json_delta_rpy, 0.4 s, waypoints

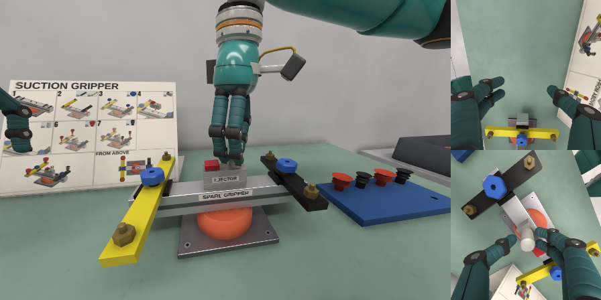R 399 -150 142, 0 0 -100, -70 71 0, 29, tips 0 -24 146, 12 23 147, -12 23 147. L 484 173 157, 0 0 -100, 97 -25 0, 69, tips 0 44 145, 12 -43 147, -12 -43 147. Base. Head -24 20. Camera 193 -38 228, 86 -38 -34, -41 -91 0

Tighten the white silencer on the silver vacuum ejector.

{"right": {"position": {"x": 0.9, "y": 1.7, "z": 0.2}, "rotation": {"roll": 0.0, "pitch": 0.0, "yaw": 50.4}, "thumb": {"thumb_x": 0.0, "thumb_y": 0.5, "thumb_z": -0.1}, "index": {"index_x": 0.0, "index_y": -0.1, "index_z": 0.1}, "middle": {"middle_x": 0.0, "middle_y": 0.1, "middle_z": 0.2}}, "left": {"position": {"x": -0.1, "y": -0.3, "z": 0.1}, "thumb": {"thumb_x": 0.0, "thumb_y": 0.2, "thumb_z": 0.0}, "index": {"index_x": 0.0, "index_y": 0.0, "index_z": -0.1}, "middle": {"middle_x": 0.0, "middle_y": 0.0, "middle_z": -0.1}}, "base": {"forward": 0.1, "left": 0.1, "turn_left": 0.0}}
